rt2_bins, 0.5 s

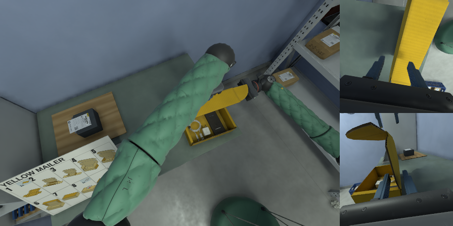R 848 -84 939, 8 100 0, 99 -7 7, 30. L 854 97 1086, 7 -1 -100, -100 7 -7, 56. Base. Camera 598 350 1655, 37 -13 -92, -40 -91 -3

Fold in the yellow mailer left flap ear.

0 120 94 136 125 95 128 175 145 184 138 128 128 128 115 128 128 128
